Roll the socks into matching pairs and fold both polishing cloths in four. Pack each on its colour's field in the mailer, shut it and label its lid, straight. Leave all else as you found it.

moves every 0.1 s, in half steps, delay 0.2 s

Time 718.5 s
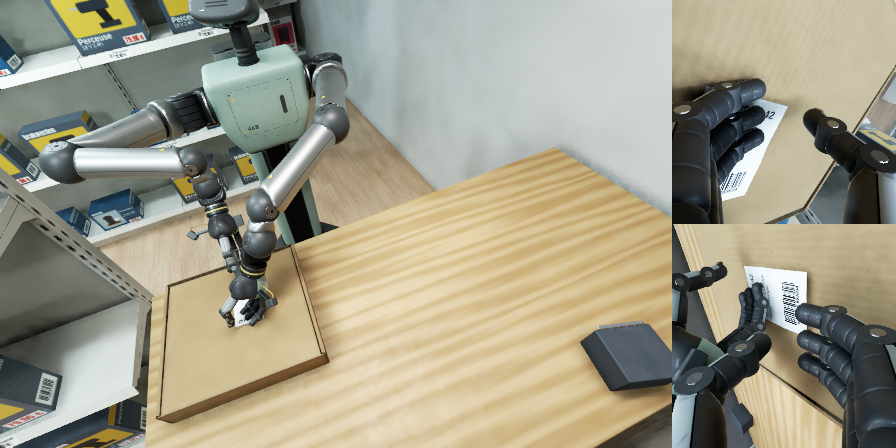C548 R410668363523571433477571567020t500481645i523518646m500518647r477518646e327592394 L418678329459582460442442442030t500525645i523477647m500477647r477477647e484603424

R503500492504500503500 Lr500498501
R504498484510500503500
R505500478512500504500
R505502476512500504500
R507504477513500506500
R507506477515500506500e511492495
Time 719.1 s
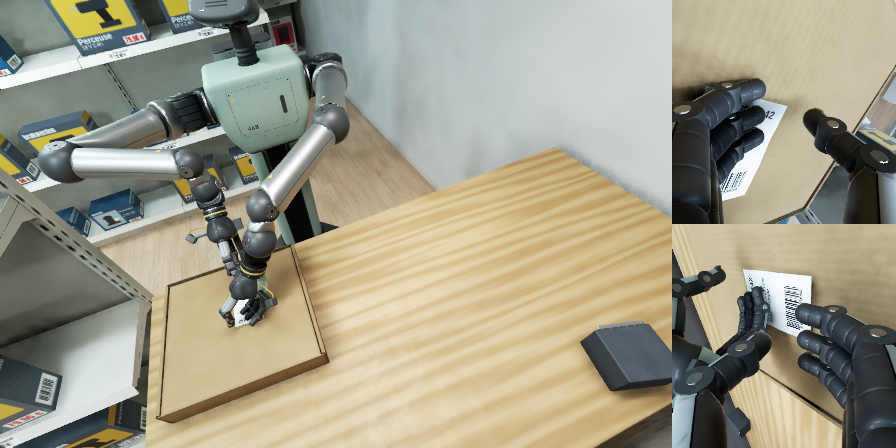C548 R411669359521575438475566571020t500481645i523518646m500518647r477518646e326592394 L418678329459582460442442442030t500525645i523477647m500477647r477477647e484603424

R507510479515500506500
R505512480515500506500 Lr500499500
R504512482516500504500
R502514484516500504500
R502518488512500504500
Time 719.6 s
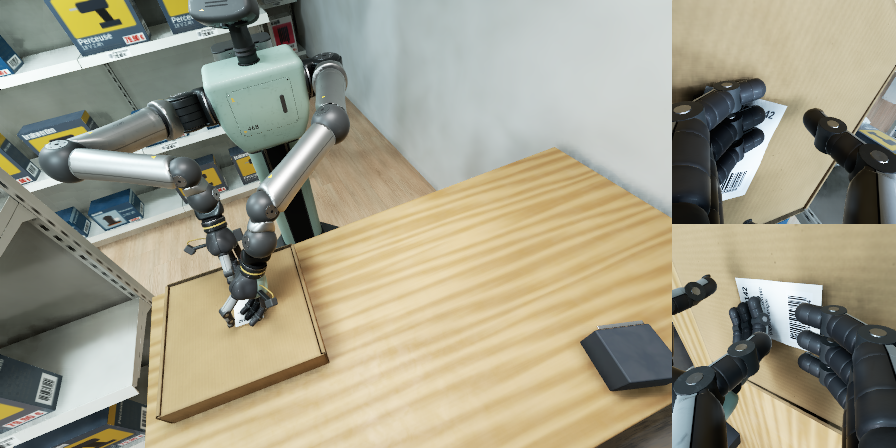C548 R412671354517584448472555579020t500481645i523518646m500518647r477518646e329591393 L418678329459582460442442442030t500525645i523477647m500477647r477477647e484603423

R501518492
R501520496 Li500497500
R500520498
R500518502
R500514502 L501500504
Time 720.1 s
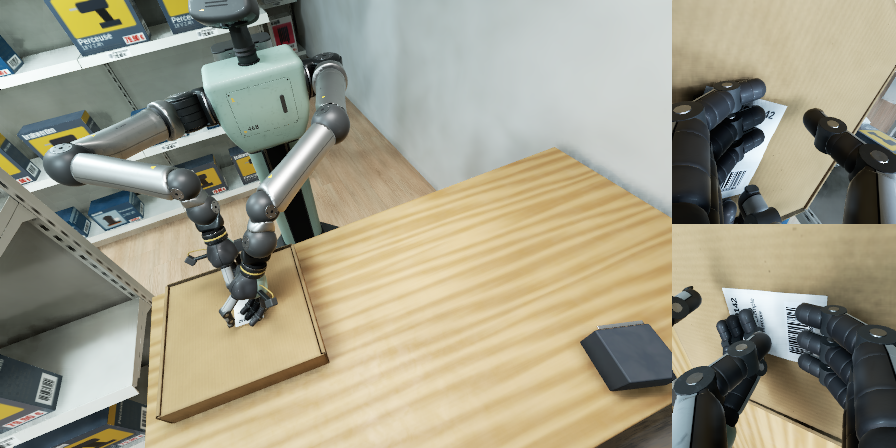C548 R412677350515588455471547583020t500481645i523518646m500518647r477518646e331594391 L418678329459582460442442442030t500525645i523477647m500477647r477477647e484603423

R502508502 L499490504i500498501
L499480504
Rr500500501 L502476502i500501500m500499500r500501500
L506480503m500502500
Ri500502501r500501501 L514484504m500502500
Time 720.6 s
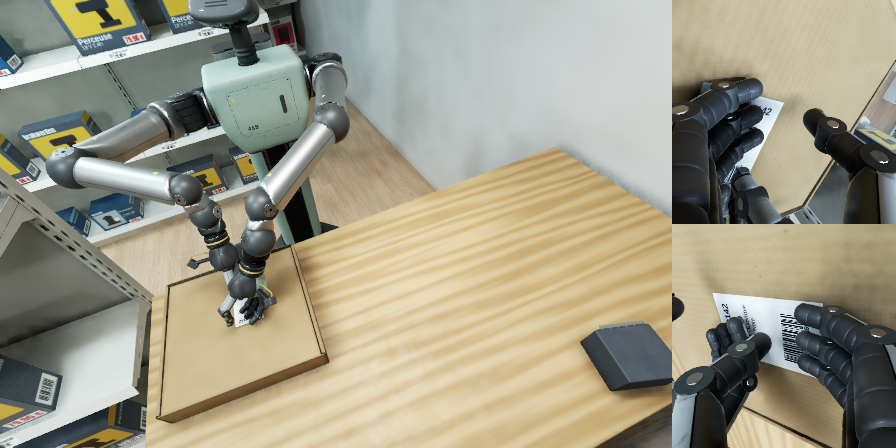C548 R412680350515588455471547583019t500481645i523517646m500517646r477518646e331595391 L417676329459582460442442442032t500525645i523475647m500475647r477476647e485601424

Rm500502501 L523488507i500501500m500502499
Rr500502501 L535490509i500501500
L543492510
Ri500503501 L547494510
Rm500502501r500502501 L549496510
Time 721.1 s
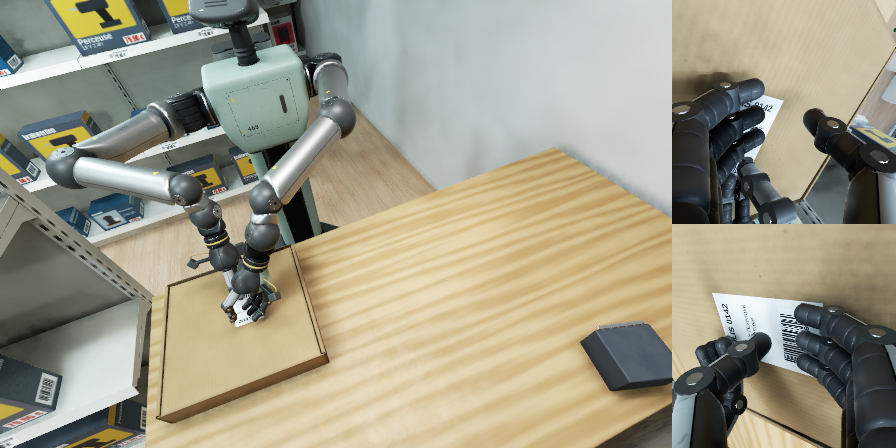C548 R412680350515588455471547583019t500481645i523517646m500517646r477517646e331595391 L422673330459582459442442442030t500525645i523476647m500477647r477477647e490599424

Rm500503501 L551496513
L549498512
Rr500503501 L547502512
Ri500503501 L545506512
L541508511
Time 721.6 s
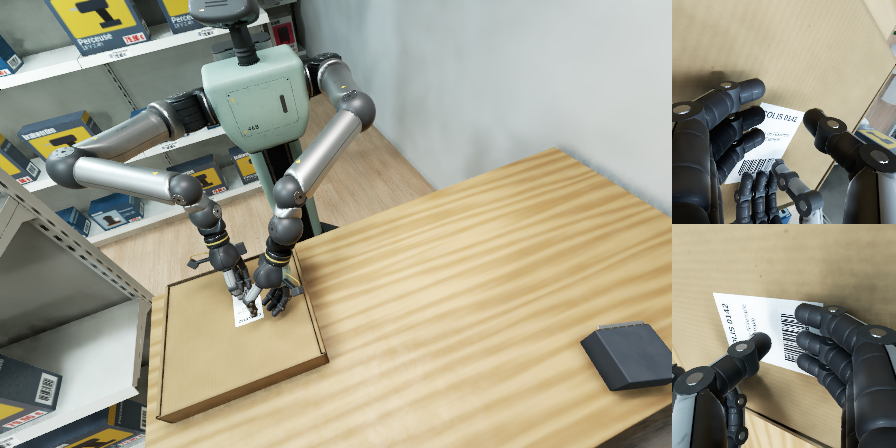C548 R412680350515588455471547583019t500481645i523517646m500517646r477517646e331595391 L437672333459582459443442442030t500525645i523477647m500477646r477477647e504598427

L535512511
L525514507
Ri500504501 L513516506
Rr500503501 L503520504
L501522504
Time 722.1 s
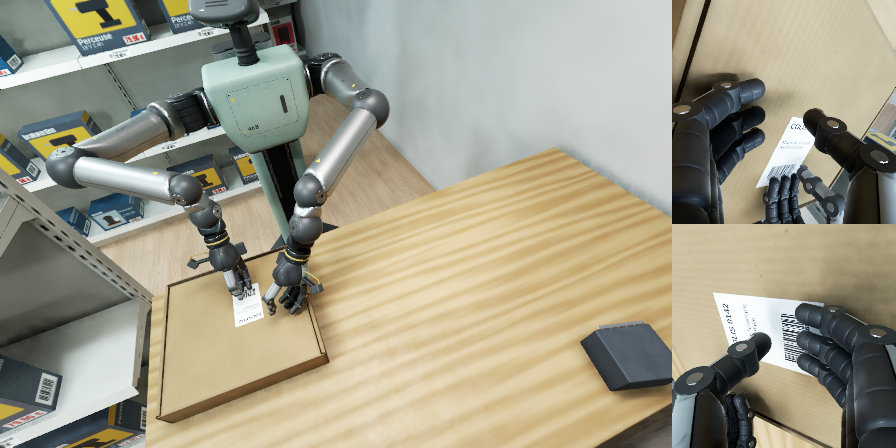C548 R412680350515588455471547583019t500481645i523518646m500518646r477517647e331595391 L445675335459582459443442442030t500525645i523477647m500477646r477477647e510600429

Rm500503501
Ri500504502r500503501 L502504502
Lr500499500
hold
Rr500503501 Li500497501
R502504498 Lm500498501r500498500
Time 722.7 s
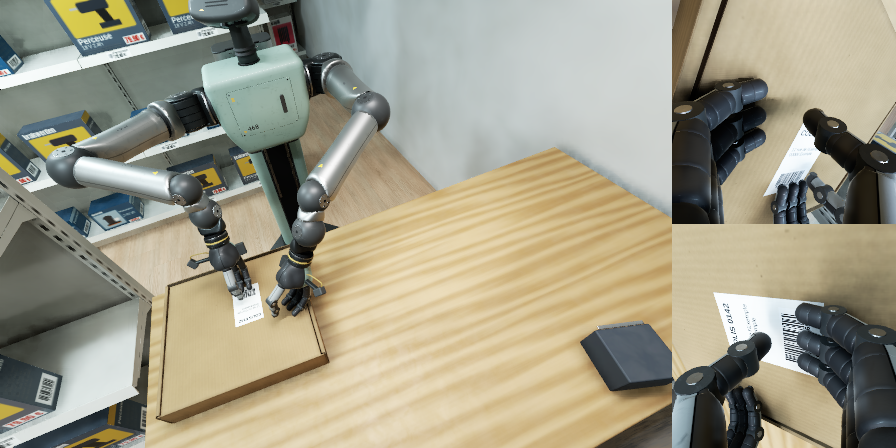C548 R412679350515588455471547583020t500481645i523518647m500518647r477518647e331595391 L446678335459582459442442442029t500525645i523479646m500478646r477478646e510601429

R503504494m500503501
R505504491r500503501
R506504487m500502501 Li500496501
R506504485i500503501 Lm500498501
R506504487 Lr500498501
R506504489 Lm500497501
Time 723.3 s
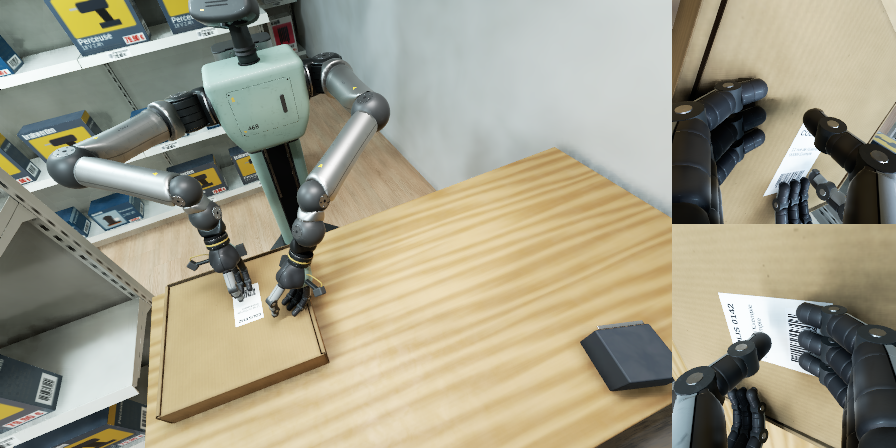C548 R413679348515588455471547583021t500481645i523519647m500519647r477519647e332595391 L445678335459582459442442442029t500525645i523478646m500478646r477477646e510601429

R505504491i500503500m500501501r500501500 Li500495501
R503506494
Ri500502500
Rm500501501 Li500495501
Lm500497501
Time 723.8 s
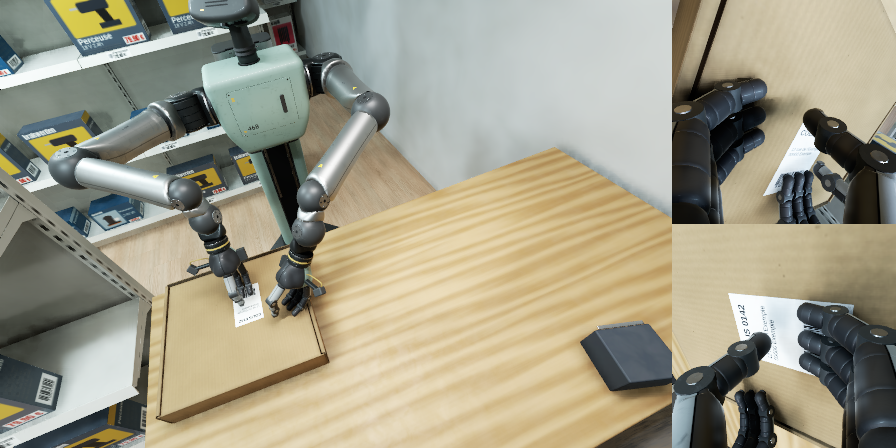C548 R414679345515588456471547583020t500481645i523519647m500518647r477519647e333595390 L445678335459582459442442442029t500525645i523478646m500478647r477477647e510601429

R500504498i500501501r500501501
R503504492m500502500r500500501
R506504487
R509504481 Lm500497501
R509502479i500501501r500501500e519496492 Li500495502
R511502475
R512502473500500500500
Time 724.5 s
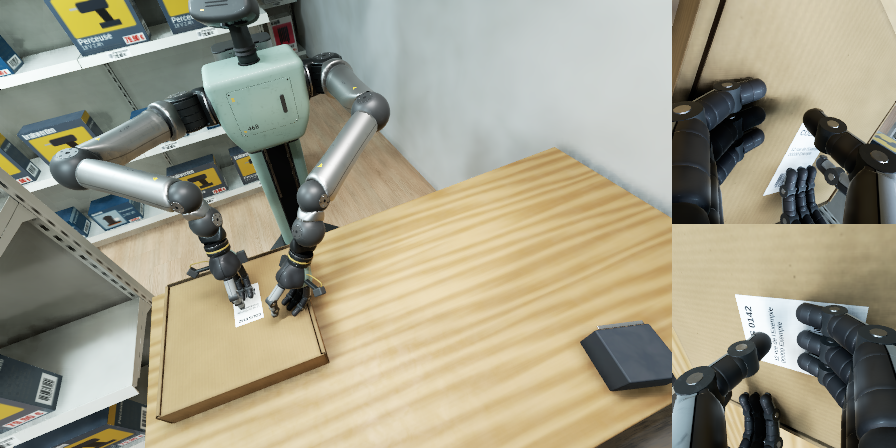C548 R415679342515588456471547583020t500481645i523518647m500518647r477518647e335595389 L445678335459582459442442442030t500525645i523477646m500477647r477477647e510601429

R512502473 Li500495501r500499500
R510502471 Li500494501
R510502473
R511502475i500502500
R511502475 Lm500497500
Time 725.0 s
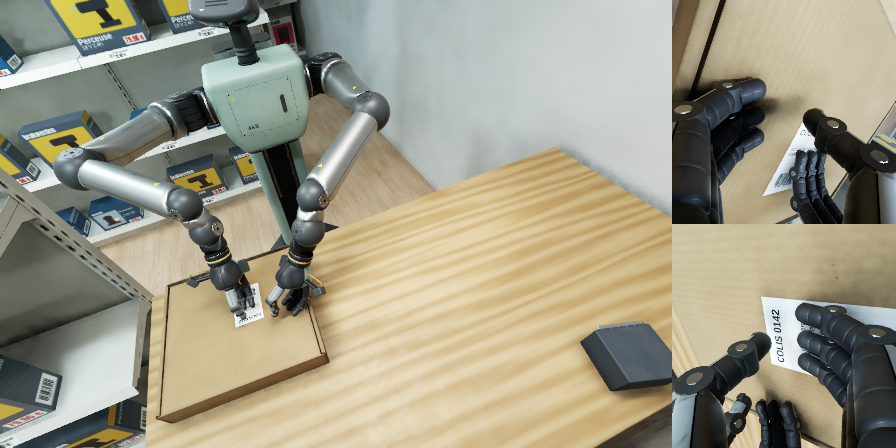C548 R417679335515588456471547584020t500481645i523518647m500518647r477518647e339595388 L445678335459582459442442442030t500525645i523477647m500477647r477477647e510601429

R511502477m500501500
R509502481
R508502485 Lr500500501
R511502491 Lr500500501
R514502500m500500501 Lr500500501
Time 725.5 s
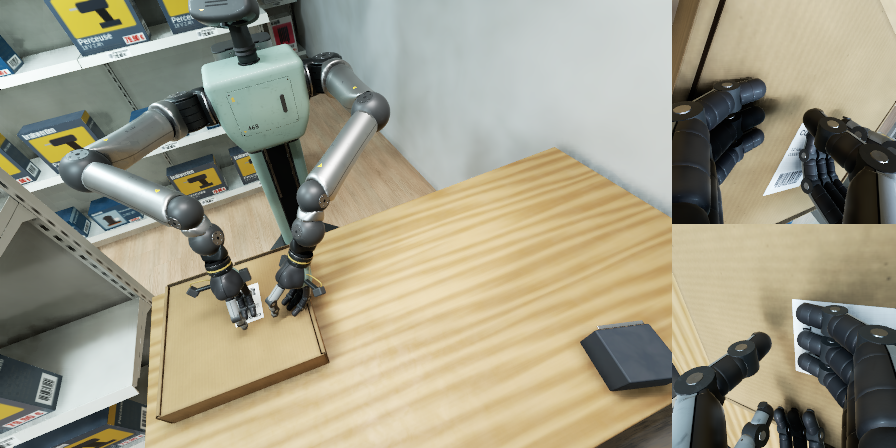C548 R420679328515588456471547583020t500481645i523518646m500518646r477518647e343595387 L445678335459582459442442442030t500525645i523477647m500477646r477477647e510601429

R517502506 Lr500499500
R521502509i500501501
R519502509 Lr500499499
R515502510 Lm500498501
R508502513
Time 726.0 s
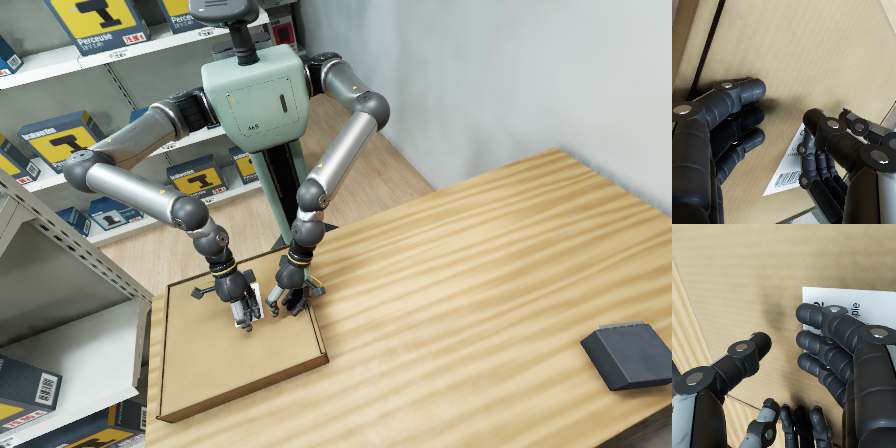C548 R423679328515588456471547583019t500481645i523518646m500517647r477518647e346595386 L445678335459582459442442442030t500525645i523477647m500477646r477477647e510601429

R500502516 Li500494501
R495502520m500502501
R493502523 Lr500501500
R493500525i500503501
R491500525m500503500
